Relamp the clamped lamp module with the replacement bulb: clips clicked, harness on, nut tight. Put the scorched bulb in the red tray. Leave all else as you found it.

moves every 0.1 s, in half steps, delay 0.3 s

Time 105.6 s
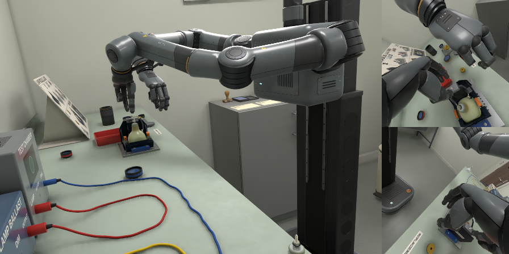C515 R468550519500600500550500413038t517520623i526574625m506574624r487540566e510492605 L445545502501600500534500406030t517477623i526430625m506429625r487460567e531516445

L498536499501500498500
L500540500
L500532500
L501518498
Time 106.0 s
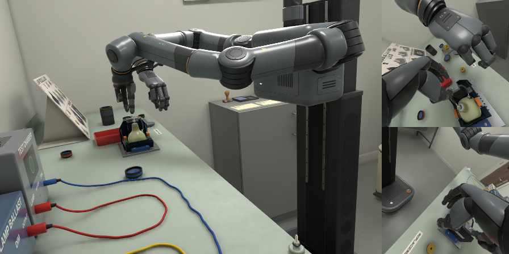C515 R468550519500600500550500413038t517520623i526574625m506574624r487540566e510492605 L445548502501600500534500406030t517477623i526430625m506429625r487460567e531518446

hold
L500500500
Lt500497500i500504500m500503500
Lt500495500i499506500m500505500
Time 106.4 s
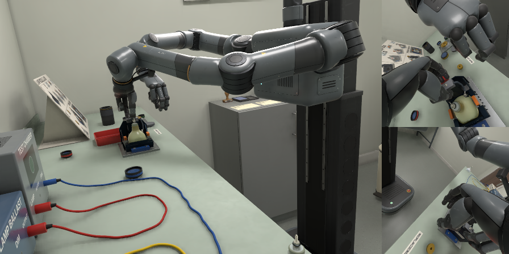C515 R468550519500600500550500413038t517520623i526574625m506574624r487540566e510492605 L445554501501600500534500406030t517477623i526430625m506429625r487460567e531520446

Lt500495500i499506500m500505500
Lt500496500i499506500m500505500
Lt500497500i500501500m500505500
Lt500496500m500503500
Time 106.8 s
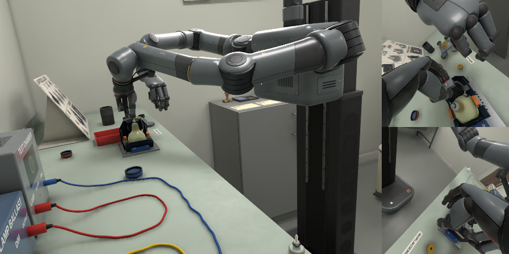C515 R468550519500600500550500413038t517520623i526574625m506574624r487540566e510492605 L445554502501600500534500406022t517473623i525434625m506433625r487460567e531520446

Lt500498499i500504499m500501499
Lt501494498i499507498m500503498r500500498
Lr500500497
Lt501494499m500504499
Lr500499498
hold
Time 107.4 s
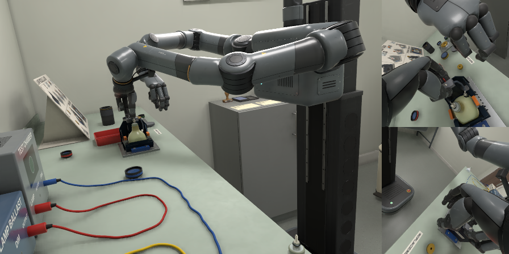C515 R468550519500600500550500413038t517520623i526574625m506574624r487540566e510492605 L445554502501600501534500406018t517471623i525437625m506436624r487460566e531520446

hold
L501492498t501493498r500500499
L501482498t501492498i500505499
L501478498t501491498i500506499m500504499r500500498e498482495
L502476501
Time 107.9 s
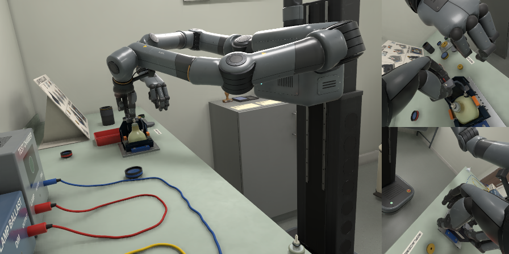C515 R468550519500600500550500413038t517520623i526574625m506574624r487540566e510492605 L445554502501600501534500406017t517470623i525437625m506437624r487459563e531520446

L500474500t501489497i499508498m500505498
L500470500t501488497i499509498m500506498r500499499
L500464500t501486496r500499498
L503462499
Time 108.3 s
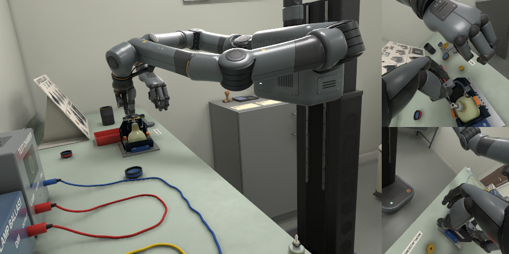C515 R468550519500600500550500413038t517520623i526574625m506574624r487540566e510492605 L445549501501600500534500406016t517470623i525438625m506437625r487459561e531516445

L502474501t502484495i499509497m500507497
hold
L500500500498502499500t503482494i499510496m500508496r500500499
hold
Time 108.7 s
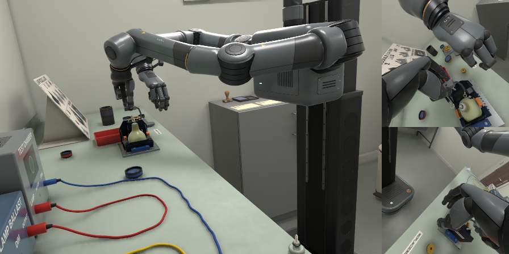C515 R468550519500600500550500413038t517520623i526574625m506574624r487540566e509492605 L445541501501600501534500406015t516470623i525438625m506438625r487458559e531513446

L500500500500500500500t503481494i499511497m500508497r500499498
hold
Rt500496501i500504501m500496499
Rt500487502i501515502m500482488
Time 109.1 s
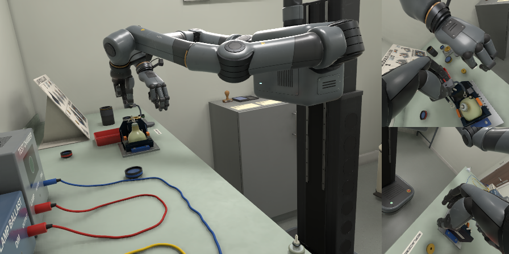C515 R468550519500600500550500413038t517520623i526574625m506574624r487540566e510492605 L445541501502600500533499406015t516469623i525438625m506438624r487458558e530512446

Rt500476501i502524501m500474471
Rt500473498i502525498m500475457
Rt501479497i502517497
Rm500498482
